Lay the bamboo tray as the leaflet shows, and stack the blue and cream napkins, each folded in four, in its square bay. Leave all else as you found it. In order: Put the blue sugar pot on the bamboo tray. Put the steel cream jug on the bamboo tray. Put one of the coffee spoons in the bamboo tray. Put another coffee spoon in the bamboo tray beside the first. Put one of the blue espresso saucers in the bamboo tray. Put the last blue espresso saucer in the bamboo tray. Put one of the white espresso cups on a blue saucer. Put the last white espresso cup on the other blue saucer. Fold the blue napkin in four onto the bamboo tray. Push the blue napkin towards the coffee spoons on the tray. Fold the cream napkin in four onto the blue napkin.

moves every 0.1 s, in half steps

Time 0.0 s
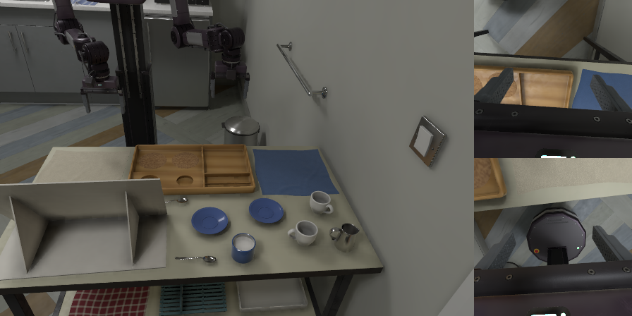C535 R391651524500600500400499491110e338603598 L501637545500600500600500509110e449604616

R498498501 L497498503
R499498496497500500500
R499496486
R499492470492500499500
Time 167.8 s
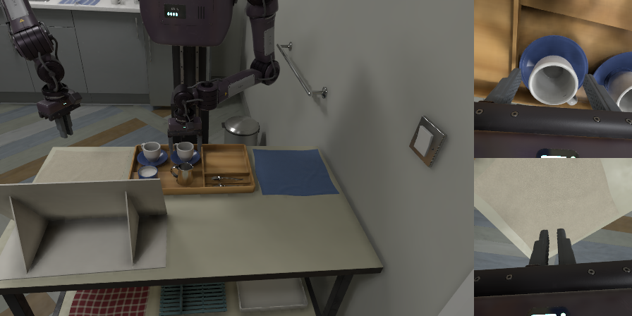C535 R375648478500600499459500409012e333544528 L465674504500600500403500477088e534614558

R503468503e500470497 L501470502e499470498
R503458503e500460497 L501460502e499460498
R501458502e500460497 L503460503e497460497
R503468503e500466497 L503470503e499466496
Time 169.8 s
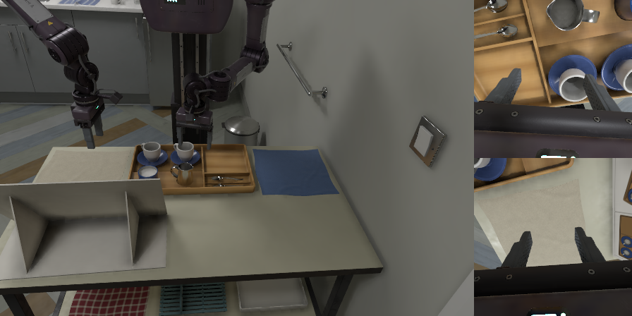C535 R403644466500600500499500400061e346536493 L475660492500600501401500515088e523604562

R567512472499472498500e551506436 L522502477497526500500
R568512473499472498500 L522502477500526500500
R567512472500472500500 L521504478500526500495
R567512472500472500500 L521502478500526500500
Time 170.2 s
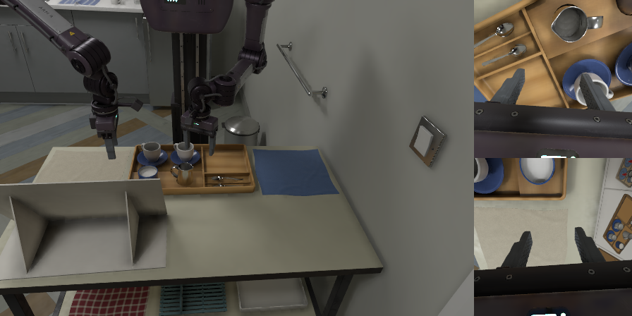C535 R419647458501600500523500403061e358538479 L480661485500600500407500537078e521605559

R569512470500472500500 L522502477500526500495
R569512470498472501500 L521502475500526500500
R568512473497472500500e568508460 L522502477500526500495
R568512473499472498500e569506465 L521504478500526500500
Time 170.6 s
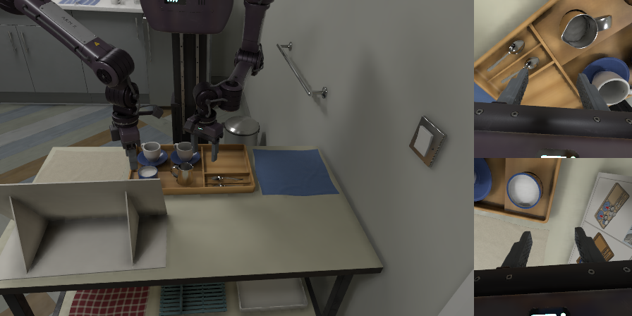C535 R434651451500600500544499410061e373541469 L484661480500600500417500556068e517605555

R567510474500474500500 L521502478500524500495
R562510475500474500500 L519502479500522500500
R555510479500476500500 L517502483498522501497
R546508484499480498500 L516500485499520498500
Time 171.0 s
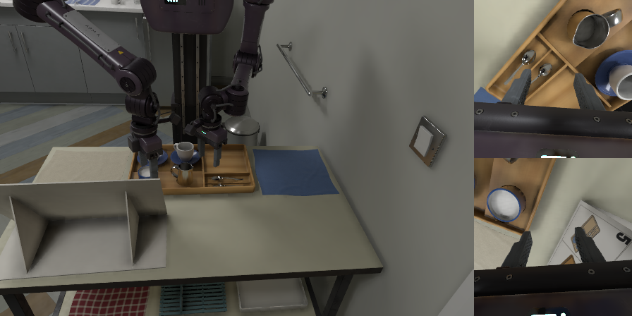C535 R446653445500600500559500419061e388543464 L488662475500600500427500568060e515606551

R538506487499484498500 L513500487499516498500
R527504489498488501500 L509500492500510500500
R516502495498494501500 L507500497500506500500
R507500499499498498500
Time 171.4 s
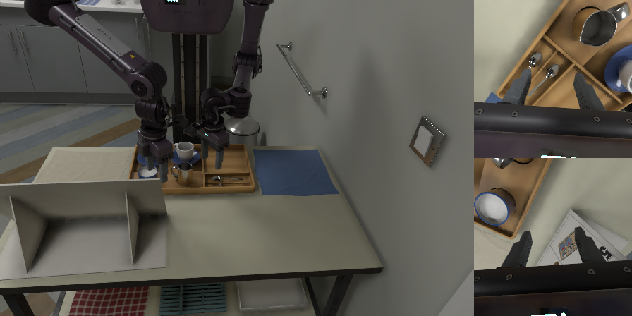C535 R453654443500600500567500425061e394544462 L490662473500600500433500574060e515606549

hold
R498498501500500500500 L498498501
hold
hold
hold
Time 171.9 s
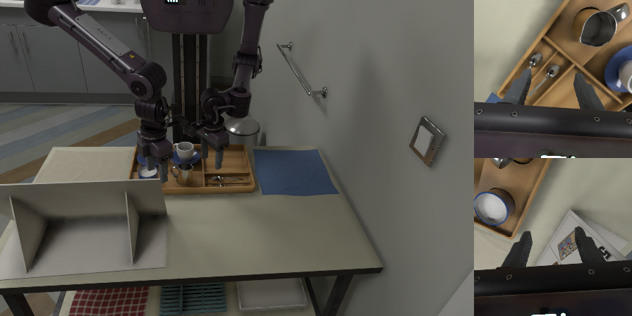C535 R453654442501600500567500426061e394544462 L490662472500600500433500575060e515606549

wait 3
R498498501 B500500502
B501501509
B501502519
B502502529
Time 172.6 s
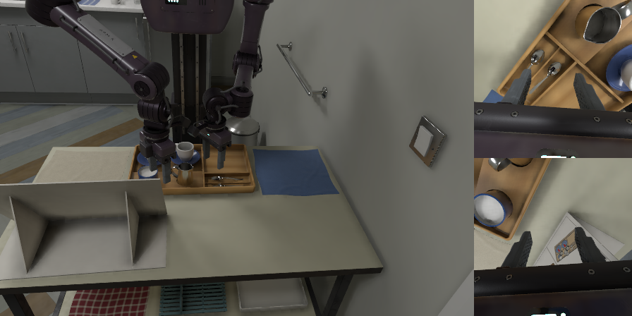C535 R456654442501600500569499427061e397544460 L493662473500600500431500573060e516606550

B503503538
R503500503 B503504546
B503505554
B504506561
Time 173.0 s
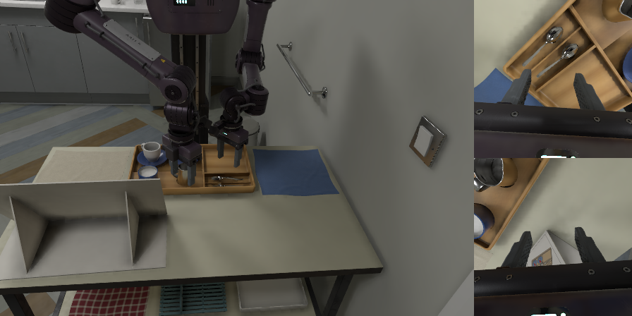C535 R471655441501600500577499436061e414544451 L504662476500600500423500564060e518606557

B504506566
B504506571
B505506575
B505507577
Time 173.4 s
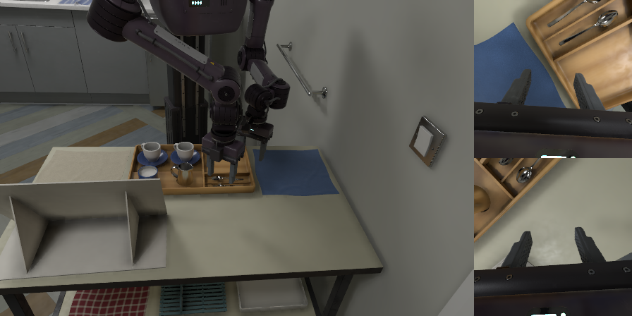C535 R503654445501600500590500456061e441544441 L526662487500600500410500544060e520606567

B505507578
B505507578
B504507575
B504507572
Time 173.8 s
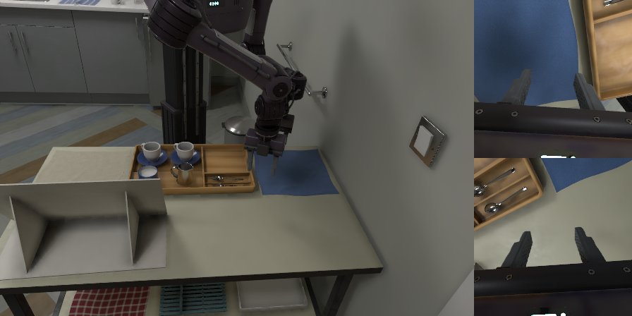C535 R532655456500600500598500479061e473544438 L545662502500600500402500521060e519606579

B504506569
B504505564
B504505558
B503504551
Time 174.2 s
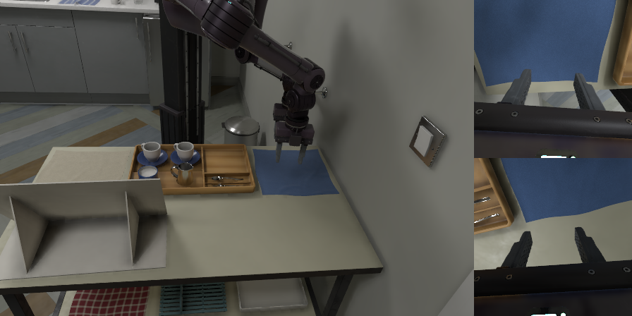C535 R554654471500600500600500499061e500544441 L557662519500600500400500501060e517606588

B503504543
B502503533
B502502524
B501501515
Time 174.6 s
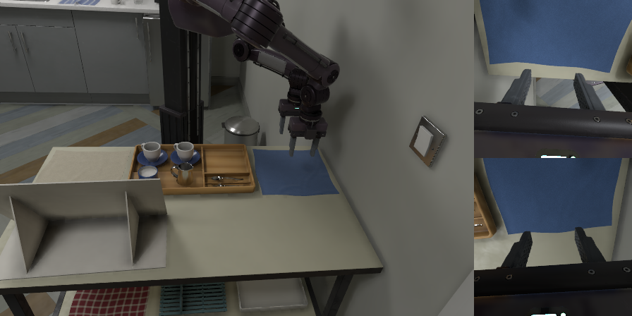C535 R564654480500600500599500510061e514544445 L562662528500600500401500490060e514606593

hold
hold
hold
hold
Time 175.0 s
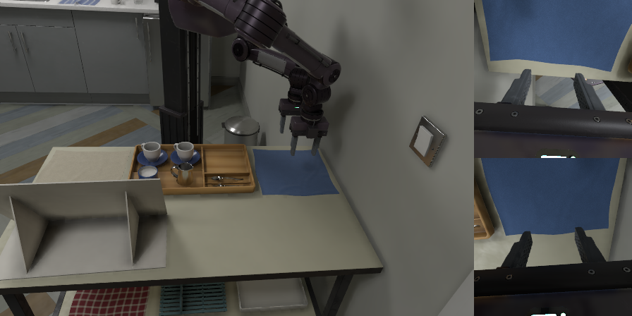C535 R565654481500600500599500511061e515544445 L562662529500600500401500489060e514606594

hold
hold
R499504498 L498502501
R499512496 L497508500
